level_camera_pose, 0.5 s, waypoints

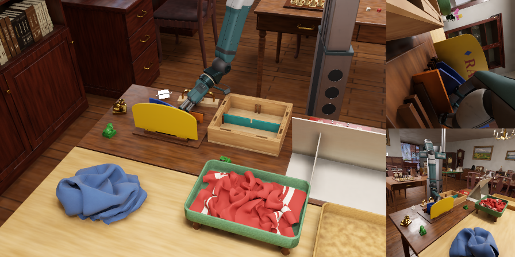R -80 931 1281, -61 79 -6, -35 -34 -87, 2, tips 15 38 124, 23 53 125, 4 56 125. Base. Camera 972, -3 62 78, 100 5 0
R480733570439579494465466413002t500500500i500500500m500500500 B500500500

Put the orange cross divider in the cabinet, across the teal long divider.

R480723570439579494465467412001t502520492i498488495m500494497
